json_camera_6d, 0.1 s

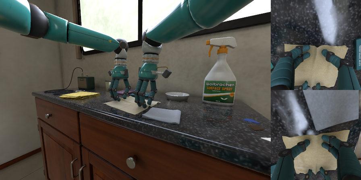R 41 48 409, -9 98 18, -65 8 -76, 30, tips 0 -24 145, 12 23 146, -12 23 147. L -70 34 512, -1 99 13, 65 -9 76, 31, tips 0 25 145, 12 -23 146, -12 -23 147. Head 33 8. Camera 941, 0 -99 -14
{"right": {"position": [0.041, 0.048, 0.409], "rotation": [0.758, 0.180, -0.627, -0.647, 0.081, -0.758], "gripper": 0.030, "thumb": [0.000, -0.024, 0.145], "index": [0.012, 0.023, 0.146], "middle": [-0.012, 0.023, 0.147]}, "left": {"position": [-0.070, 0.034, 0.512], "rotation": [-0.763, -0.088, 0.640, 0.646, -0.095, 0.757], "gripper": 0.031, "thumb": [0.000, 0.025, 0.145], "index": [0.012, -0.023, 0.146], "middle": [-0.012, -0.023, 0.147]}, "head": [0.578, 0.139]}

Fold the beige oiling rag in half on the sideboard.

{"right": {"position": [0.041, 0.052, 0.410], "rotation": [0.758, 0.176, -0.628, -0.646, 0.076, -0.759], "gripper": 0.000, "thumb": [0.000, -0.004, 0.138], "index": [0.012, 0.007, 0.141], "middle": [-0.012, 0.007, 0.141]}, "left": {"position": [-0.070, 0.038, 0.512], "rotation": [-0.763, -0.086, 0.641, 0.646, -0.089, 0.758], "gripper": 0.001, "thumb": [0.000, 0.006, 0.138], "index": [0.012, -0.009, 0.142], "middle": [-0.012, -0.009, 0.142]}, "head": [0.578, 0.139]}
